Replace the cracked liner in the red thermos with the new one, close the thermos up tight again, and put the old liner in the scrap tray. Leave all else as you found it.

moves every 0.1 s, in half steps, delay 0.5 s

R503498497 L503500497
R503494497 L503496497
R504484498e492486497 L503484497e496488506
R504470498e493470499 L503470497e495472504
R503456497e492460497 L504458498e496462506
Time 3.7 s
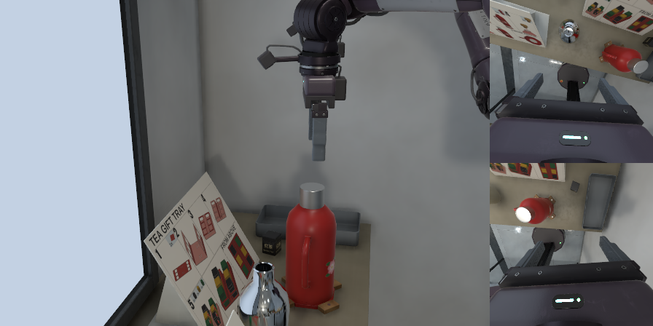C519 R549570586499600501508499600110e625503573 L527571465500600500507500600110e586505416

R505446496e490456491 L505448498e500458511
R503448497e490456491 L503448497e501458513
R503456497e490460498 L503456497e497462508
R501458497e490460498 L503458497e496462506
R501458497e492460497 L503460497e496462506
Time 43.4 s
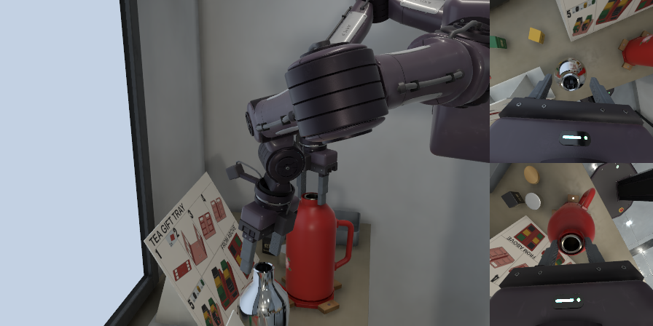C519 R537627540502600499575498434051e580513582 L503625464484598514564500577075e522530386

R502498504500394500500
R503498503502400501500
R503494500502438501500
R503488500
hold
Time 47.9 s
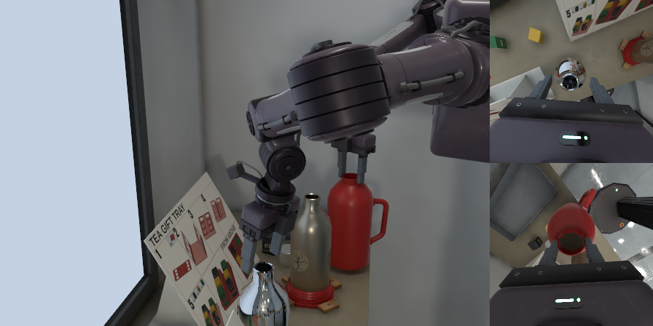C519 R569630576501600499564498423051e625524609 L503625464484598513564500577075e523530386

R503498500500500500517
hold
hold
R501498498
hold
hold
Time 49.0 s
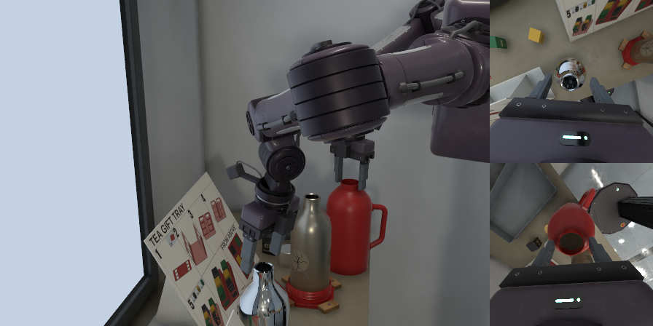C519 R568633576501600499564498423068e623527609 L503624464484598514564500577075e523530386

R469474456
R451492437
R431500423e393494467
R420500411e383496453
R421500404e388506444
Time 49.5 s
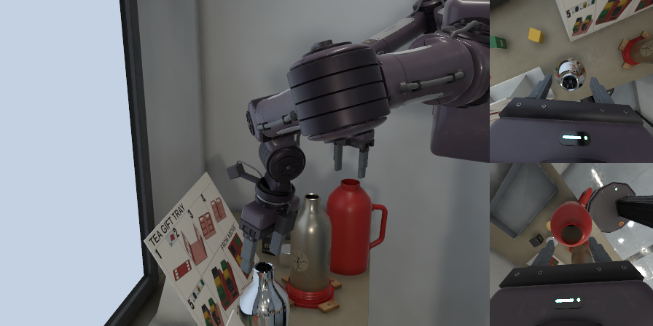C519 R567623575501600499564499423068e625523608 L503624464484598513564500577075e522530386

R431502410e403508442
R446500427
R464502452
R482512475
R495514491
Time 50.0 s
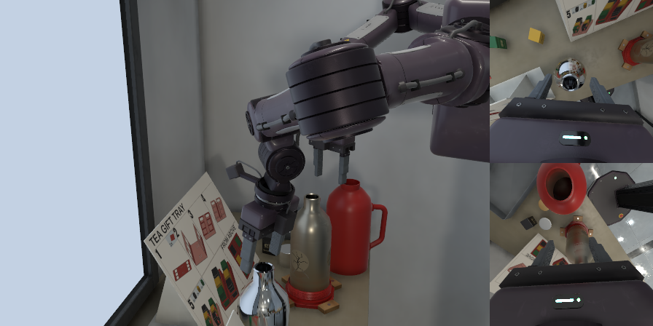C519 R549621555502600499564498423068e602521601 L503625464484598513564500577075e522530386

hold
hold
hold
hold
R507510498500500500492
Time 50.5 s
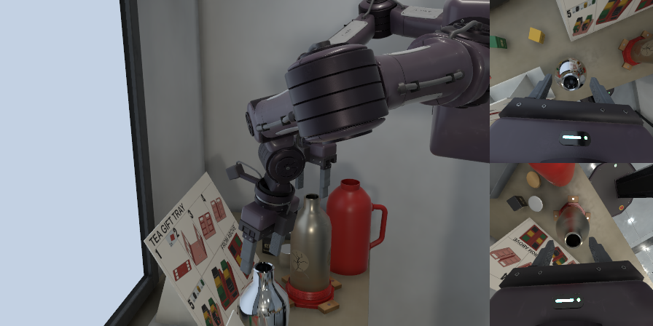C519 R537623540502600499564498423068e584524589 L503625464484598514564500577075e522530386

R510522498
R508528499
R504524498
R504514498
R503504500500500500475
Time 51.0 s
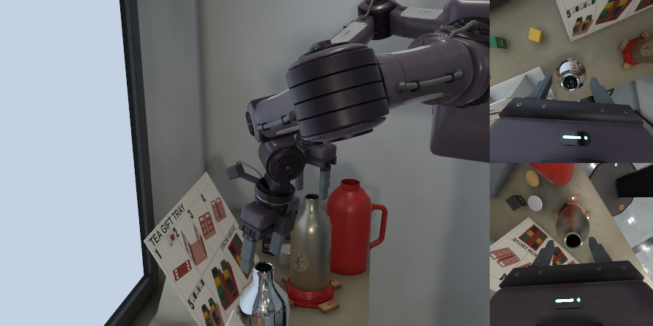C519 R537624540501600499564498423068e583524589 L503625464484598514564500577075e523530386

hold
hold
hold
R504494501
R504478501
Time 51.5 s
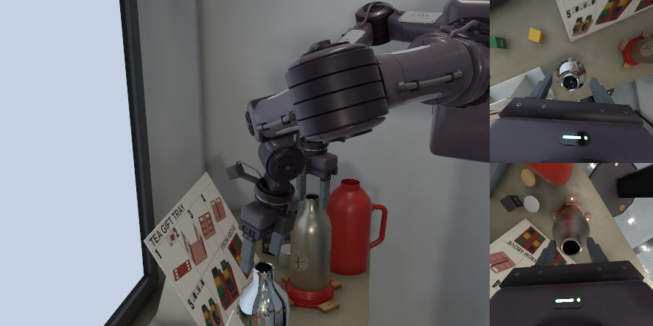C519 R538630539502600499564498423053e582528588 L503625464484598514564500577075e522530386

R504456501
R502434504
R500420510e515444504
R497436532e519438502
R494462557
R489482586
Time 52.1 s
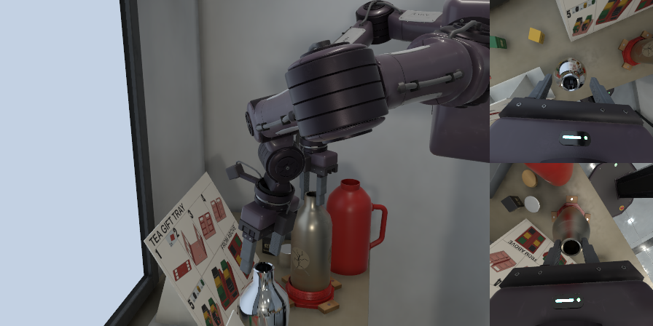C519 R538627539502600499564498423039e583527588 L503625464484598514564500577075e522530386

R485490609502502501500
R489496618
R493500616
R497500611
R498498610502502501500
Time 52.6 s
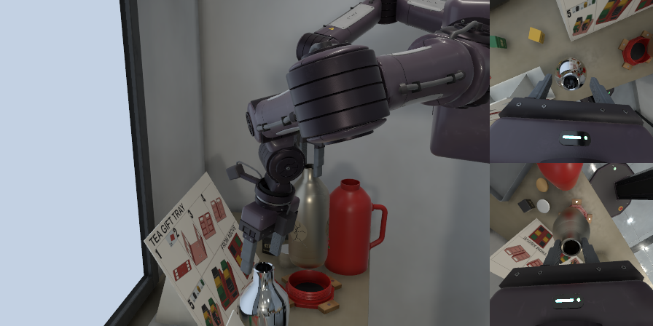C519 R537612548502600499564498423039e588515591 L503625464484598514564500577075e523530386

R507496609
R517496612
R524496613
R528496611
R532498606500502500500
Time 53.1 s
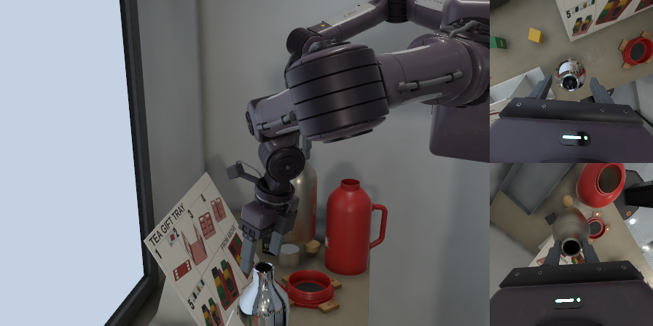C519 R534612580502600499563498422039e599515598 L503625464484598514564500577075e523530386

R534502600
R528508580
R519514559
R509534533
R504552514e480542499
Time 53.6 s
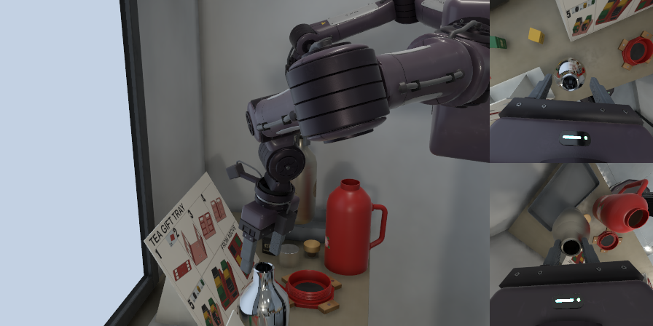C519 R539612611501600499563498422039e607515602 L503624464484598514564500577075e523530385

R502554501e486548501
R504546498
R504536495
R504526495
R501512496
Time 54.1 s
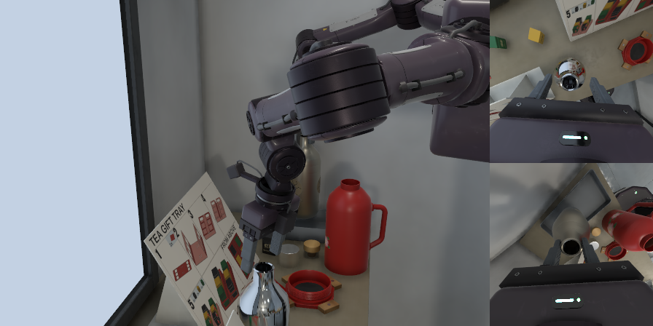C519 R544619628502600499562498422039e609519604 L503624464484598513564500577075e523530386

hold
hold
hold
hold
hold
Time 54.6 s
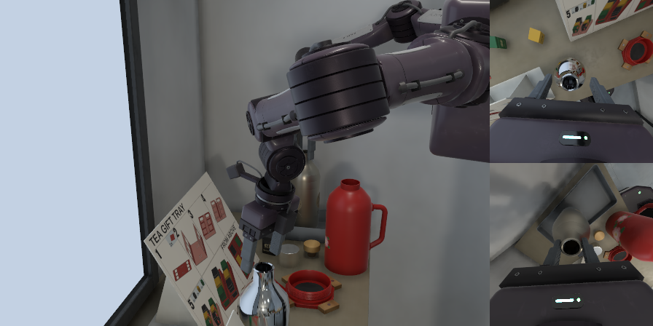C519 R544631629502600499562498422039e607528604 L503624464484598513564500577075e523530385

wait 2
L505508494500500500485
L509518489
L506526492
R504498495500500500523 L503528497
L501518498
L503506497502500501470
R503496500
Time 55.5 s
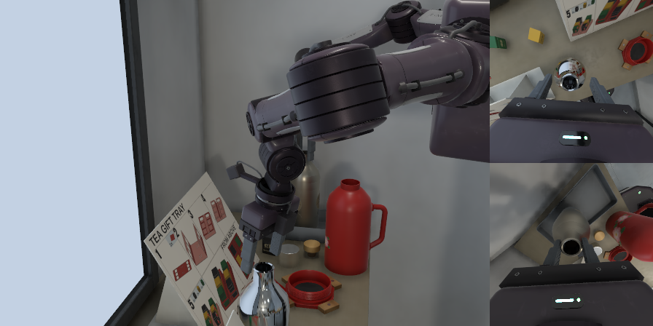C519 R544631628502600499562498422039e607528604 L503625464484598513564500577075e523531385

hold
hold
R503496500 L503494500
R503480500 L503480500
R504462498 L502460501
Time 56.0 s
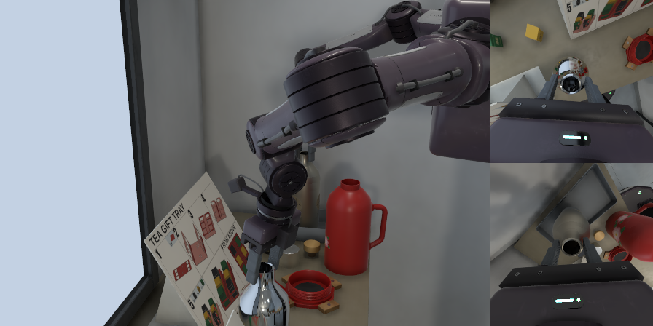C519 R543631628502600499562498422052e607528604 L504631463484598514564500577046e523532386

R508454491500498500500 L503438505500500500500
R514456480500492500513 L505420512500502500500
R521472458500480500500 L513428529502504501500
R532488436500468500500 L521448551502508501500
R541496412500456500500 L532472575500512500500
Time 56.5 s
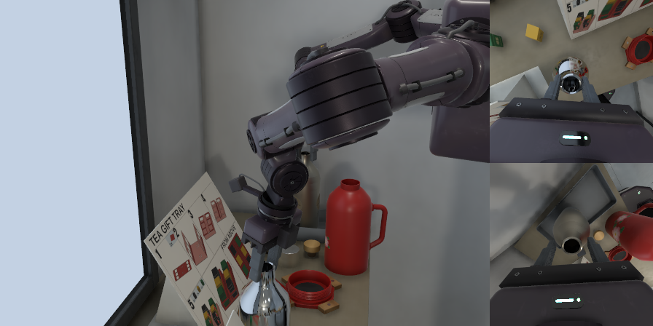C519 R544629628502600499562498422062e607527604 L504629463484598514564500577039e523532385

R548498394500448500500 L538488596500514500500
R554498387500444500500 L544496601500516500500
R557496386500444500500 L547498598502516501500
R557500389498446499500e513492500 L548496593502516501500
R552506395498448499500 L546496595500516500500
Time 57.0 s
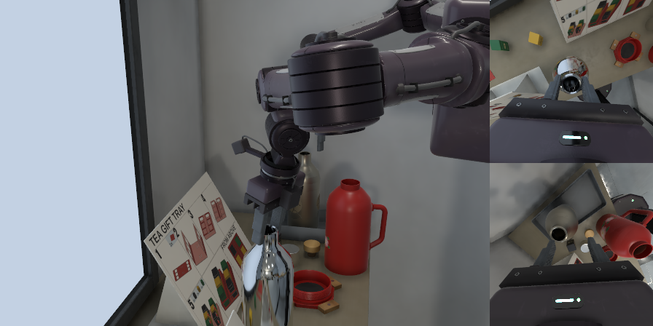C519 R548620619502600500573499432071e615521606 L506613469485598514567499574039e521528388

R541518418498458499500 L544496598501516498500e481492621
R528528443498472499500 L543496599503516500500e492494615
R514536470500486500500 L541494601502516501500e501494612
R507538488500494500500 L544496601500516500500e510500611
R505524497 L541496598502516501500e517502602
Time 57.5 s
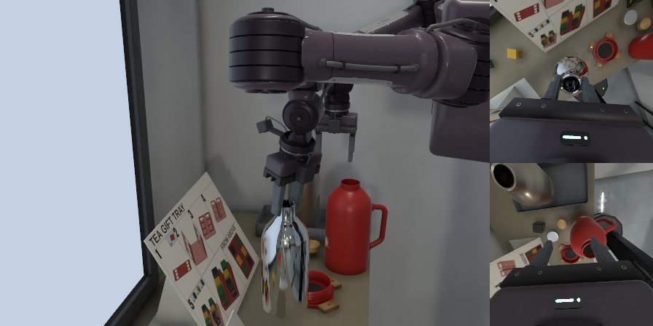C519 R561620590501600501597499477075e625519608 L518612496486598516577500564039e505523418

L536498592503514500500e522502587
L528510570503510500500
L520522542502508501500
L510532516
L503532503
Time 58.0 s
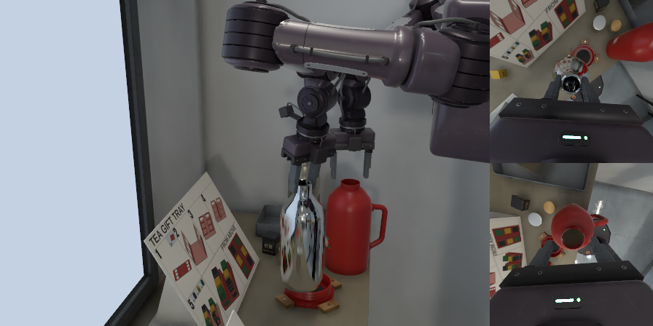C519 R567628576502600501600498501075e622522608 L530612524490598517586500551039e503522451

L501518496
hold
L503496497
hold
hold
